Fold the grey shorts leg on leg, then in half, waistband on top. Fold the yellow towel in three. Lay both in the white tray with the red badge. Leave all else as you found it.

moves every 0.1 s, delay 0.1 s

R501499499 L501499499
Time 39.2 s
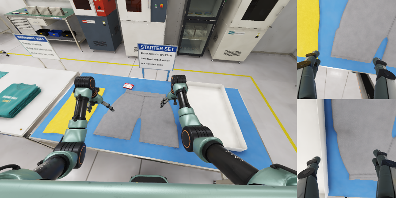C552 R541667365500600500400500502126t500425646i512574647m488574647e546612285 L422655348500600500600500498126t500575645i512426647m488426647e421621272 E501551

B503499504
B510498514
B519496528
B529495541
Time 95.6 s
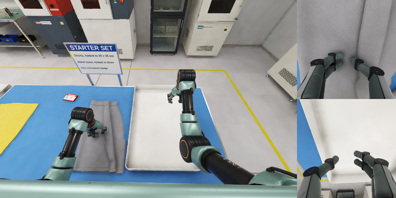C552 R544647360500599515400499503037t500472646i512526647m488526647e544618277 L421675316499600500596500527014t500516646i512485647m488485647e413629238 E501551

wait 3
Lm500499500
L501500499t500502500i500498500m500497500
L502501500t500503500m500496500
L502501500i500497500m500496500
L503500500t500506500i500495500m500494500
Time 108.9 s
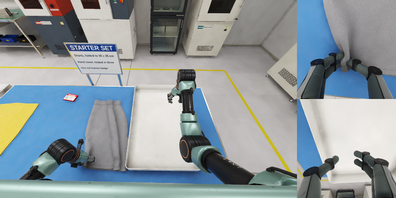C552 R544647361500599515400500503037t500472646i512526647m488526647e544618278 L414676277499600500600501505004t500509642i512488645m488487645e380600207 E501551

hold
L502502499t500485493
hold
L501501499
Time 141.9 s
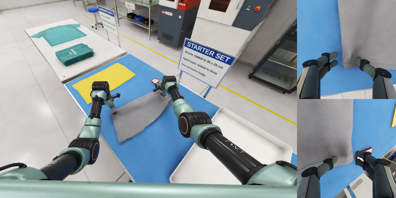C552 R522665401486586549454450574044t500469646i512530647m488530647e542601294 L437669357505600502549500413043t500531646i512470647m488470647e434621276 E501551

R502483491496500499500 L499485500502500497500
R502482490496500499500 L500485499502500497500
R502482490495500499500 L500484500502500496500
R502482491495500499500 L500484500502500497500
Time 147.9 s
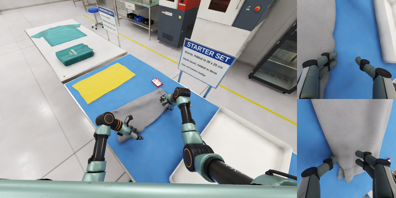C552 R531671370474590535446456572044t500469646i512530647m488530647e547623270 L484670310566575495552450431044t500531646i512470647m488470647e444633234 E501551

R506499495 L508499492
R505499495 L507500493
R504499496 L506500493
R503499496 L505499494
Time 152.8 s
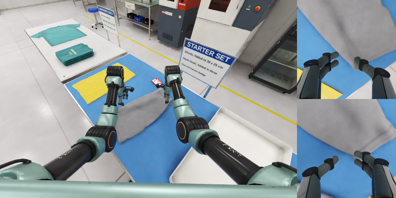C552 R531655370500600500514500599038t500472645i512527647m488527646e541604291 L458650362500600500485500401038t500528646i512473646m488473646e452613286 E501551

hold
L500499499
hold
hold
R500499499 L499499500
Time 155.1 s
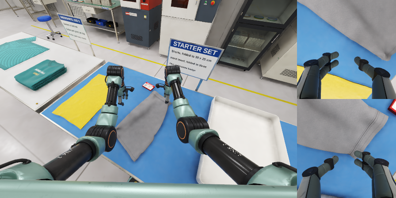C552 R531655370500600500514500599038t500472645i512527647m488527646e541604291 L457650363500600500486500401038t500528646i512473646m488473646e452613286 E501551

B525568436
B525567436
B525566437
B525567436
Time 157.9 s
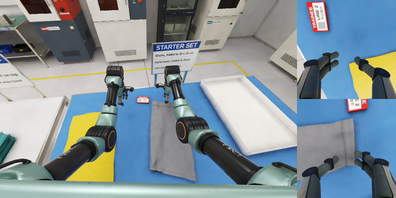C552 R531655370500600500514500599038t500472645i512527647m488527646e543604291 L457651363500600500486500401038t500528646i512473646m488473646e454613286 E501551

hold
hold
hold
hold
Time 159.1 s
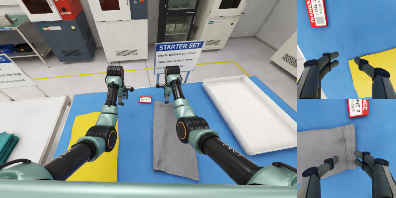C552 R531656370500600500514500599038t500472645i512527647m488527646e540604291 L457650363500600500486500401038t500528646i512473646m488473646e452613286 E501551

R501510499501499500500
R502512499
R502512499
R501512499501499500500
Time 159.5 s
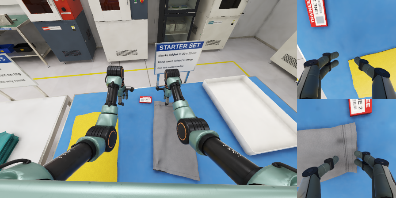C552 R531662370500600501513499599038t500472645i512527647m488527646e541605290 L457650363500600500486500401038t500528646i512473646m488473646e452613286 E501551

R501512499
R501512499
R501510499
R500508499501499500500
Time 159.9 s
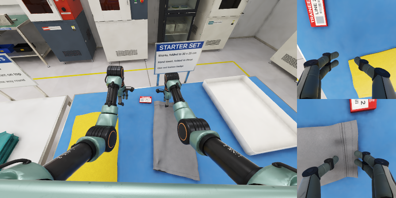C552 R532667370500600501512499599038t500472645i512527647m488527646e542606290 L457650363500600500486500401038t500528646i512473646m488473646e452613286 E501551

R500506499
R500503498
hold
hold
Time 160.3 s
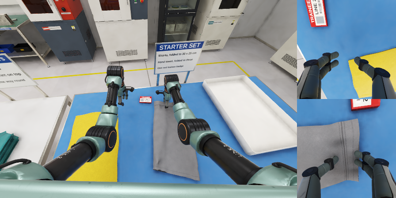C552 R532670370500600502511498599038t500472645i512527647m488527646e542606290 L457650363500600500486500401038t500528646i512473646m488473646e452613286 E501551

R501499499
R501501500
R500502500
R500503500
R501503500
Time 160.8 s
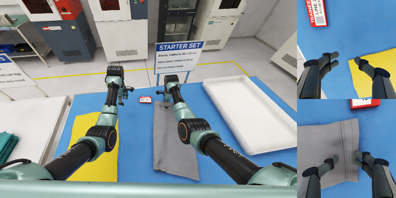C552 R532671371500600502511498599038t500472645i512527647m488527646e542605290 L457650363500600500486500401038t500528646i512473646m488473646e452613286 E501551

R501502500
R500503499
R500503498
R500502498
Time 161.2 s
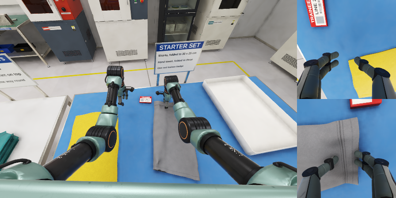C552 R532673371500600502511498599038t500472645i512527647m488527646e543605291 L457650363500600500486500401038t500528646i512473646m488473646e452613286 E501551

R500502498
R501503499
R501503499
R500502498t500500501
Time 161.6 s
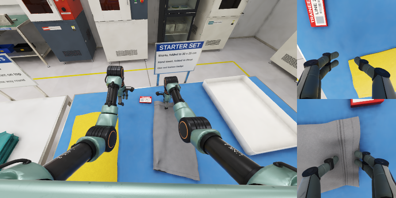C552 R532674371500600502511498599038t500472645i512527647m488527646e543604291 L457650363500600500486500401038t500528646i512473646m488473646e452613286 E501551

R500502498
R500503498
R500499498i500501500m500501501
hold
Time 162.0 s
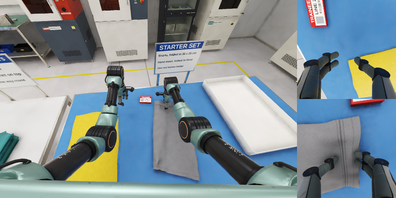C552 R532675372500600502512498599038t500472646i512526647m488526646e543604292 L457650363500600500486500401038t500528646i512473646m488473646e452613286 E501551

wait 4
Rt500500499
hold
R500501499
hold
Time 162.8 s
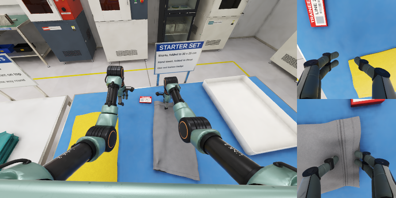C552 R532675371500600502511498599038t500472645i512527647m488527647e543604292 L457650363500600500486500401038t500528646i512473646m488473646e452613286 E501551

R500501498
R500502498
Rt500502501i500498500m500499500
Rt500505499i500496499m500496499
R500502497t500511497i500491498m500490498
R500502496t500519494i500485496m500484496
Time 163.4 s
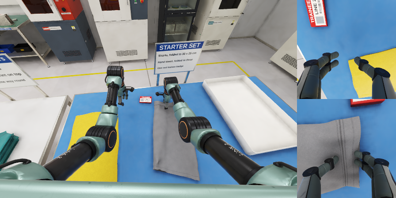C552 R532675372500600503512497599036t500473645i512526646m488526646e543604292 L457650363500600500486500401038t500528646i512473646m488473646e452613286 E501551

R500502495t500520493i500484495m500484495
R500501495t500516494i500487496m500486496
R500501496t500509497i500492498m500491498
R500501496t500504500i500496500m500495500
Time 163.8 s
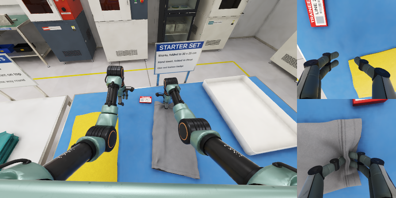C552 R532675370500600502511498599005t500490640i512512642m488512643e543606290 L457650363500600500486500401038t500528646i512473646m488473646e452613286 E501551

R500501496t500503500
R500502495i500496500
R500503495t500505499i500495500m500494499
R500503495t500507498i500494499m500493499
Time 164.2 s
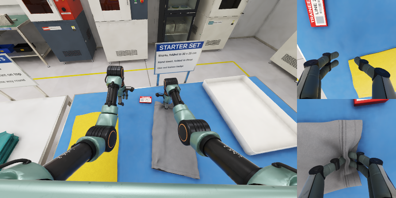C552 R532675370500600503512497599006t500489642i512511644m488512644e542607289 L457650363500600500486500401038t500528646i512473646m488473646e452613286 E501551

R500503495t500509497i500492498m500491498
R500503494t500513494i500489496m500488496
R500503494t500513494i500489496
R500503494t500514494i500488496m500487496
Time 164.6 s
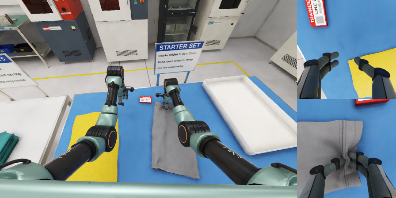C552 R532675369500600503512497599004t500490642i512510644m488511644e542608288 L457651363500600500486500401038t500528646i512473646m488473646e452613286 E501551

Rm500487495
R499503494t500514493
R499503494t500515493m500486495
R500503494i500488495
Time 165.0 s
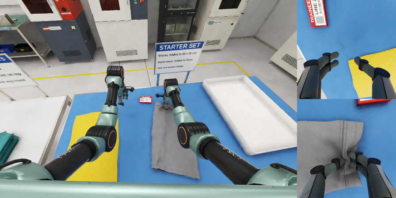C552 R531675368500600503512497599003t500490642i512509644m488511645e542609287 L457650363500600500486500401038t500528646i512473646m488473646e452613286 E501551

R500503495
hold
R500503496
hold
Rm500485494
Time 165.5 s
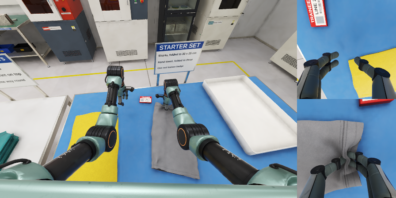C552 R531675367500600503512497599003t500490643i512509644m488511645e542609286 L457650363500600500486500401038t500528646i512473646m488473646e452613286 E501551

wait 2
R501498497500500500500
R503496496
R504494496501500500500
R504490496502500500500
R504487496503499500500
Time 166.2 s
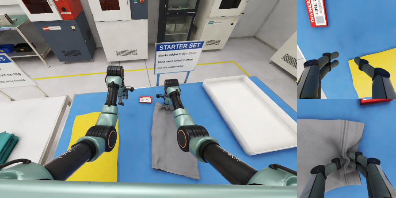C552 R533673366500600504512496599002t500490643i512508644m488510645e542612283 L457650363500600500486500401038t500528646i512473646m488473646e452613286 E501551

R505486496502499501500
R506485497502500501500t500516492
R506485496502500500500
R506486496503500500500
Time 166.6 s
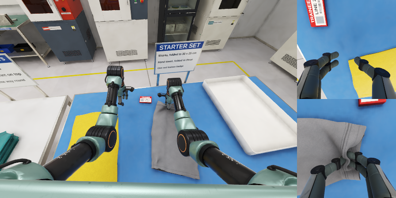C552 R535668365499600508511493599001t500491643i512508644m488509644e542615280 L457650363500600500486500401038t500528646i512473646m488473646e452613286 E501551

R505486496503499501500i500488495
R505487497
R505488497502500500500
R504490498502500500500
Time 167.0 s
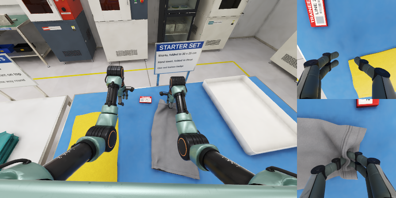C552 R537662364498599511510489599000t500491643i512508644m488508644e542616278 L457650363500600500486500401038t500528646i512473646m488473646e452613286 E501551

R503492498
hold
hold
hold
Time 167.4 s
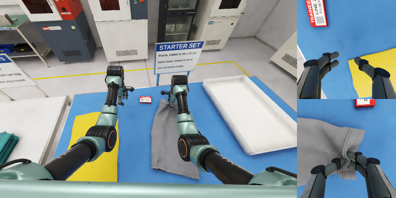C552 R538660364498599512510488599000t500491643i512508644m488508644e543617278 L457650363500600500486500401038t500528646i512473646m488473646e452613286 E501551

R500498499501500500500
hold
R502497498501500500500
R505494498502500500500
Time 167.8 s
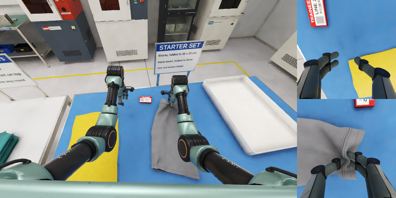C552 R538659364498599513510487599000t500491643i512508644m488508644e543617277 L457650363500600500486500401038t500528646i512473646m488473646e452613286 E501551

R509491498504499499500
R511488498505499499500
R512486497505500499500
R513485497505499499500
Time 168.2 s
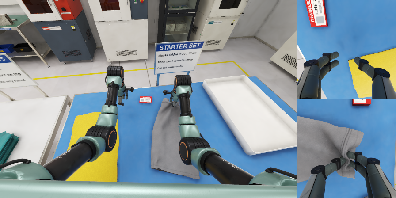C552 R543655363499598520509480598000t500491643i512508644m488508644e544619275 L457650363500600500486500401038t500528646i512473646m488473646e452613286 E501551

R514484497506499499500
R515481497507499499500m500488495
R514480496508499499500
R513479495508499499500
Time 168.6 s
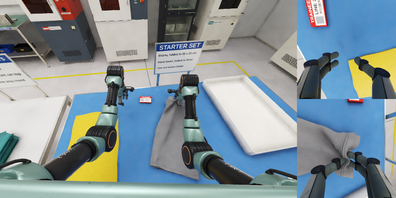C552 R549647362500595530507470595000t500490643i512508644m488507644e547622271 L457650363500600500486500401038t500528646i512473646m488473646e452613286 E501551

R513477495508499499500
R511477495508499499500
R509476494509499499500
R509476493509500499500
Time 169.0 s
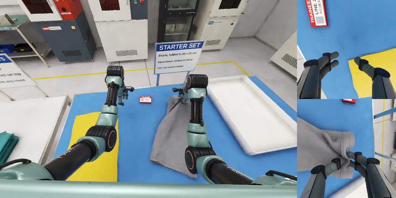C552 R554638361501591542505458591000t500490643i512507644m488507644e550624267 L457650363500600500486500401038t500528646i512473646m488473646e452613286 E501551

R508475493509500499500
R507475493508499499500
R507475492508499499500
R506475492508499500500
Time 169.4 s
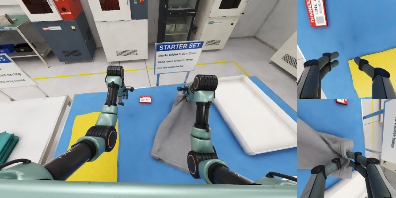C552 R557627358502585553504447585000t500490643i512507644m488507644e552626264 L457650363500600500486500401038t500528646i512473646m488473646e452613286 E501551

R506475492508499500500
R505476492508500499500
R504478492508500499500
R503479492507499500500
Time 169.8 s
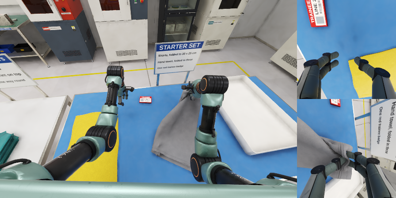C552 R559617355502578563503437578000t500490643i512507644m488507644e555627262 L457650363500600500486500401038t500528646i512473646m488473646e452613286 E501551

R503480493506499500500
R502481493506500500500
R501483493505500499500
R501486494504500499500
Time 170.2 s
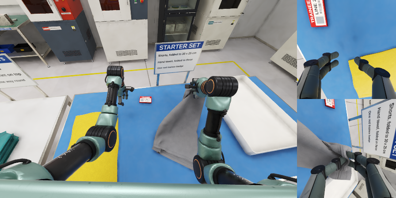C552 R560609353502572569502431572000t500490643i512507644m488507644e556628261 L457650363500600500486500401038t500528646i512473646m488473646e452613286 E501551

R500490496503500500500
hold
R500498499
hold
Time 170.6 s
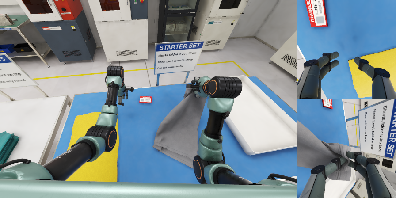C552 R560607352502571571502429570000t500490643i512507644m488507644e557628261 L457650363500600500486500401038t500528646i512473646m488473646e452613286 E501551

hold
hold
hold
hold
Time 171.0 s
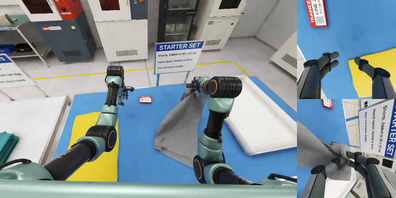C552 R560607352502571571502429571000t500490643i512507644m488507644e557628261 L457650363500600500486500401038t500528646i512473646m488473646e452613286 E501551

B495500502
B485499507
B471498512
B459497517
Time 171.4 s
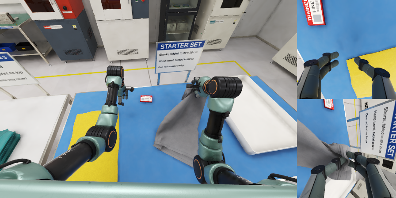C552 R560608351502571570502430571000t500490643i512507644m488507644e557628258 L457651361500600499486499401038t500528646i512473646m488473646e452613283 E501551

B449497522
B442496525
B439496526
B438496527
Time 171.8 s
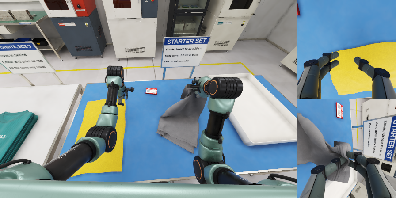C552 R560607352502570571502429570000t500490643i512507644m488507644e557628261 L457650363500600500486500401038t500528646i512473646m488473646e452613286 E501551

B442496526
B448496523
B455497520
B466498515
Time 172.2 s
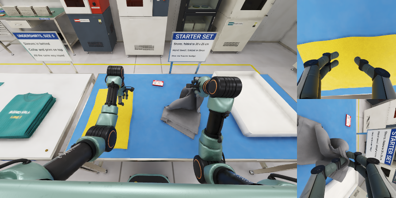C552 R560607353502570571502429570000t500490643i512507644m488507644e557628264 L457650363500600500486500401038t500528646i512473646m488473646e452613290 E501551

B481499509
B494500503
hold
hold
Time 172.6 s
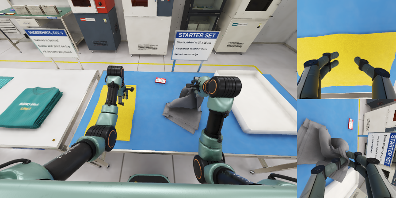C552 R560607353502570571502429570000t500490643i512507644m488507644e557628262 L457651364500600500486500401038t500528646i512473646m488473646e452613287 E501551

hold
hold
hold
hold
